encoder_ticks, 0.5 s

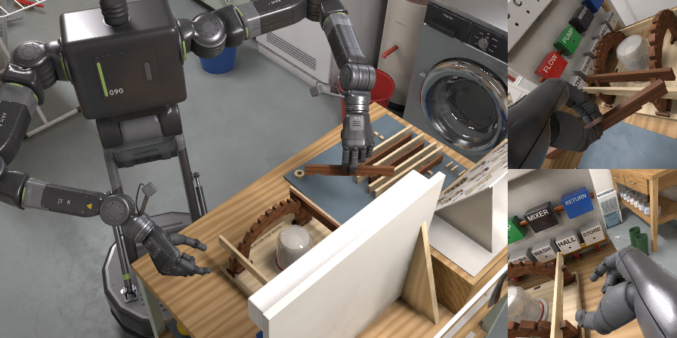R joints 77 27 -93 92 32 -28 120, 555 77 1009, 4 82 -57, 100 -5 0, 30, tips 15 16 124, 15 78 126, 7 44 74, -10 40 66, -21 39 60. L joints 57 101 -66 105 111 -35 -27, 403 488 1034, 18 -3 -98, -92 35 -18, 3, tips 15 -39 124, 23 -57 125, 6 -57 125, -10 -43 56, -22 -42 50. Torso joints 347. Base. Camera 1331 5 2107, -67 17 -72, 27 96 -2
2929,2354,987,3099,2411,1728,3416,30,15,16,124,15,78,126,7,44,74,-10,40,66,-21,39,60,2701,3201,1298,3246,3313,1649,1746,3,15,-39,124,23,-57,125,6,-57,125,-10,-43,56,-22,-42,50,347,0,0,2048

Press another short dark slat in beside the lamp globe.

2929,2354,986,3099,2411,1728,3416,30,15,16,124,15,79,126,7,44,74,-10,40,66,-21,39,60,2774,2931,1412,3121,3248,1391,1689,0,16,-55,118,22,-49,122,5,-48,121,-11,-44,55,-21,-41,51,347,0,0,2048
